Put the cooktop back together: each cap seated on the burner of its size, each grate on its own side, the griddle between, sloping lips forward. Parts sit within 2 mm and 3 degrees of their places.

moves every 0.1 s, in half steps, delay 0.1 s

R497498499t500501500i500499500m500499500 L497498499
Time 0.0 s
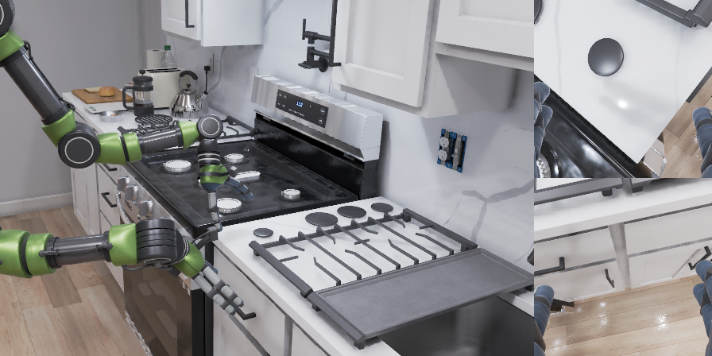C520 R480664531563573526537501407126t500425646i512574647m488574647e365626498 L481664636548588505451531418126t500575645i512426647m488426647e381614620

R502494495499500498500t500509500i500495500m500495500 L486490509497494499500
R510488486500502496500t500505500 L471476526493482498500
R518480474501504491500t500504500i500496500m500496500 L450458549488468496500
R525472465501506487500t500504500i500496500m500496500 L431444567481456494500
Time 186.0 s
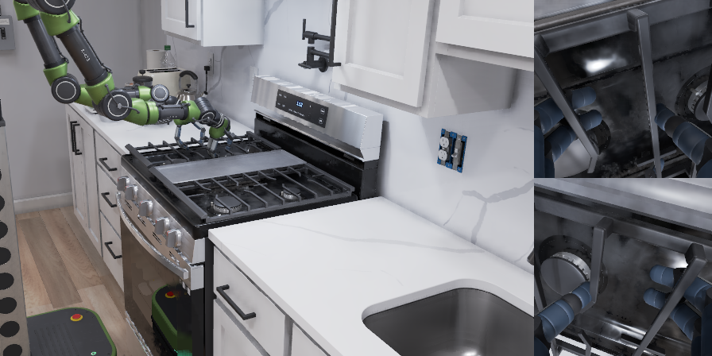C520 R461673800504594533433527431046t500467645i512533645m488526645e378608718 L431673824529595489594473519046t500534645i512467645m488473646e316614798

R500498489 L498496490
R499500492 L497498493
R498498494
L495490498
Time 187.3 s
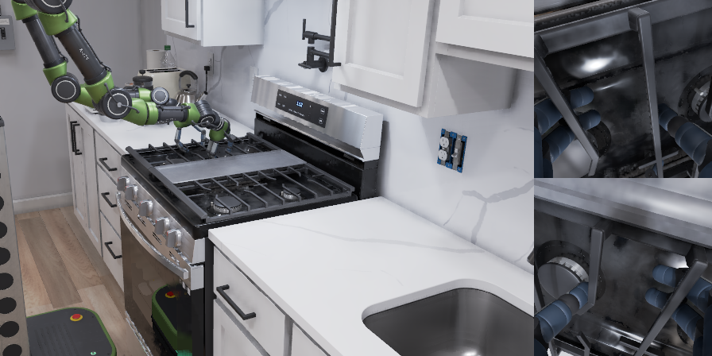C520 R462675799505594534434528431051t500464645i512535646m488528646e379607719 L432675823530595490594473519052t500537645i512465645m488471646e317614798

R495496498500498500500t500487500i500514501m500519501 L495494498t500512500i500487501m500481501
R495472498i500511500 L495472498
R496448500t500495500i500505500m500509500 L496448500i500494500
R497432499 L497432499
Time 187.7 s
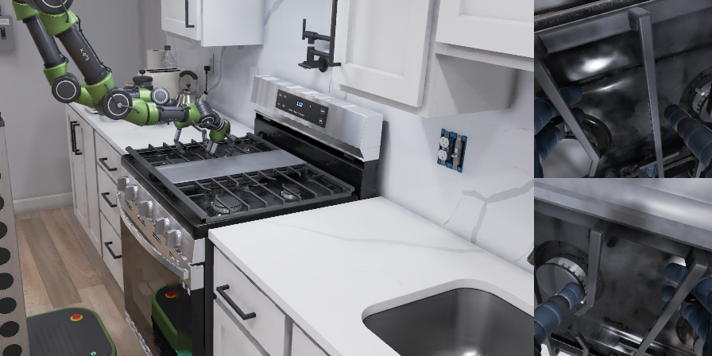C520 R462675799505594533434528430077t500452645i512547647m488545647e379608718 L431675823529595490594473518077t500548645i512454646m488454647e317614798

R497432499 L497432499i500499500
R499450498 L499450498
Ri500496500 L500468500i500505500
Ri500493500
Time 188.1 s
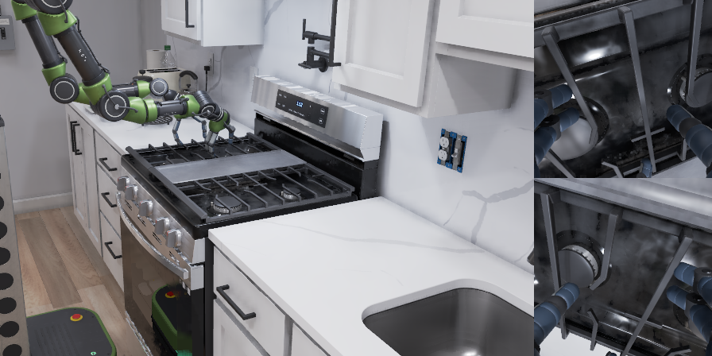C520 R461665799505594534434528430084t500450645i512554646m488548647e377609717 L431665822529595490594473518083t500550645i512447646m488452647e316614798

R500494500i500496500 Li500502500
R498496501i500498500
hold
R496484500t500492500i500506501m500509500 L495488498t500508500i500492500m500492500
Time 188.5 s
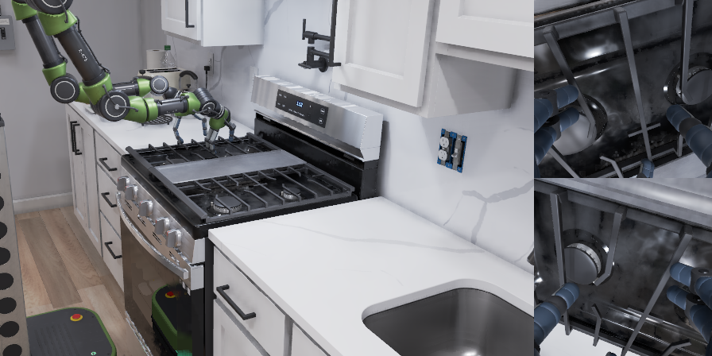C520 R462664799505594533434528430082t500450645i512551646m488549647e377609717 L431664823529595490595473518081t500550645i512451646m488451647e316614798

R492462497t500483500i500514500m500517500 L494468496t500516500i500484500m500484500
R481442484499496496500t500482500i500519500m500517500 L481448496502502499500t500516500i500482500m500484500
R462430461497490493500i500513500m500512500 L464432494506508498500t500513500m500487500
R442436436494484485500i500506500 L437434496512514498500i500494500
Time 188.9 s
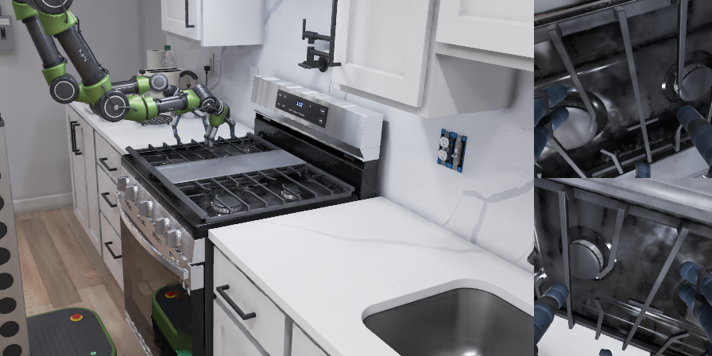C520 R461660799505594533435528430109t500436646i512563647m488563647e376609717 L431660822529595490594473518107t500563645i512438647m488438647e315614797

R426446417492480479500 L411444497519520495500t500503500
R415458406491476476500i500499500 L395458499524524495500
R411466401491474476500 L387466500526526495500
R411468401491472476500 L385468501526528495500
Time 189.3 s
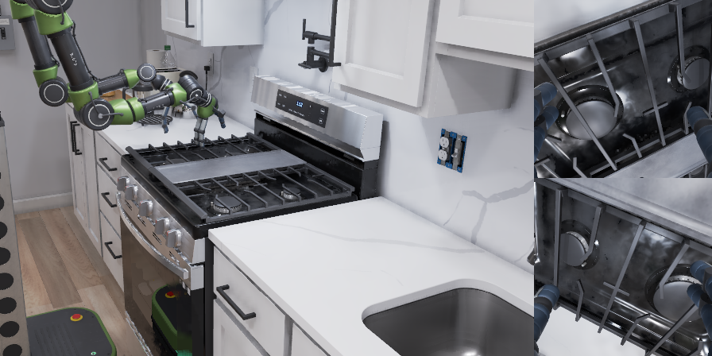C520 R451651788511594531445532423121t500431645i512569647m488568647e364615707 L419651822531595495595469507120t500569645i512432647m488432647e304617794

R413470400491472476500 L385470501526528495500
R413470400490472474500 L386470503526528495500
R412472398490472474500 L386470503526528495500
R413472400490472474500 L387470502526528495500
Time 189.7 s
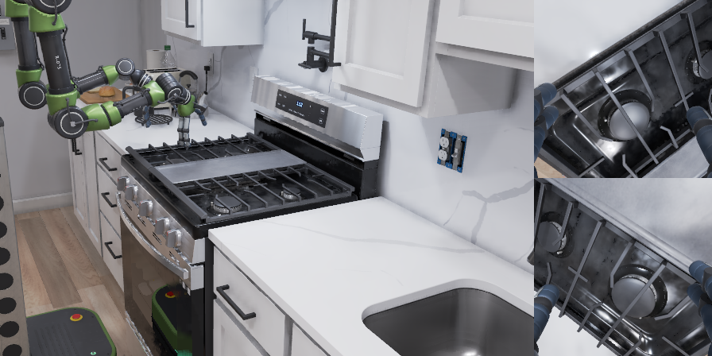C520 R437646772520594529462534414120t500431645i512568647m488568647e348618695 L401646823534594504593467488120t500569645i512432647m488432647e288618788

R416472401491474476500 L391472500524528495500
R424474413492476478500 L406474499522524496500
R437478430494480483500 L423480499518518496500
R456486452493486488500 L447486501512512498500
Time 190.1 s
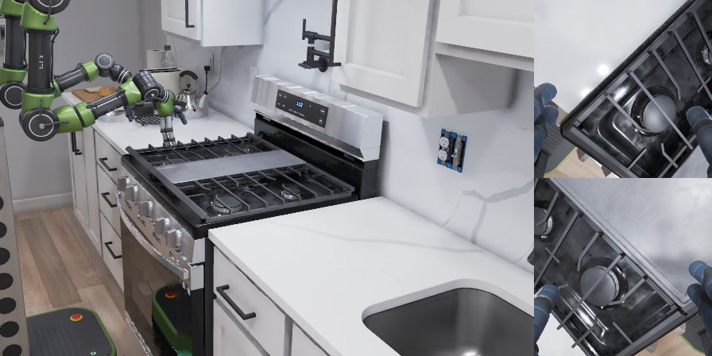C520 R424641756530591527480534408120t500431645i512568647m488568647e330617685 L383641823538592511589467469120t500569645i512432647m488432647e274617780

R477492472 L470492501
hold
R497498497500498500500
hold
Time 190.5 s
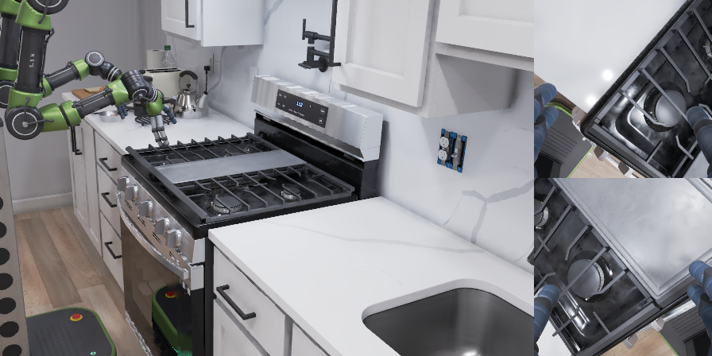C520 R419639750533590527487533406120t500431645i512568647m488568647e323615683 L377640824540590514587467463120t500569645i512432647m488432647e270615776

hold
hold
hold
R499500498
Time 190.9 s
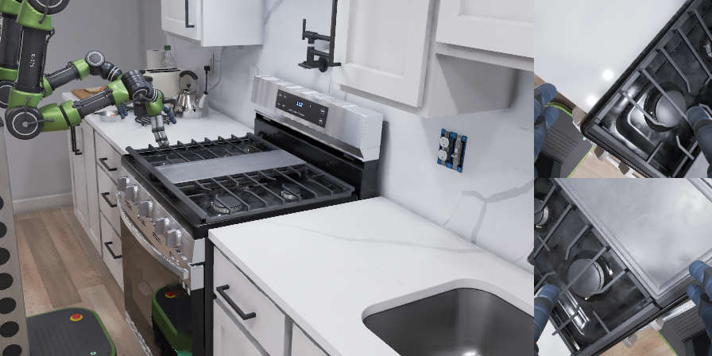C520 R419639750533590527488533406120t500431645i512568647m488568647e322615683 L377640824540591514587467463120t500569645i512432647m488432647e270615776

hold
hold
hold
hold
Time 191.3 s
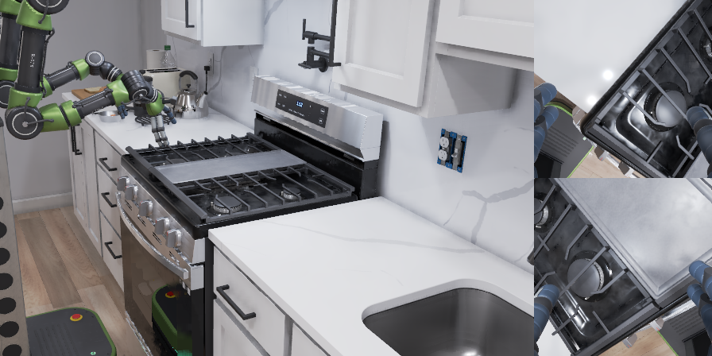C520 R419639750533591527488533406120t500431645i512568647m488568647e322615683 L377640824540591514587467463120t500569645i512432647m488432647e270615776

hold
hold
hold
hold
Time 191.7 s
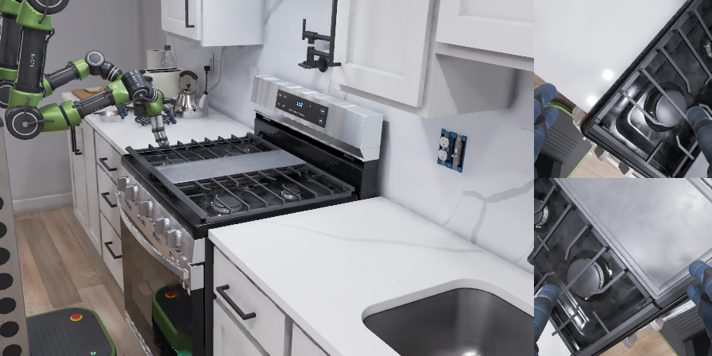C520 R419639750533591527488533406120t500431645i512568647m488568647e323615683 L377640824540591514587467463120t500569645i512432647m488432647e270615776

done
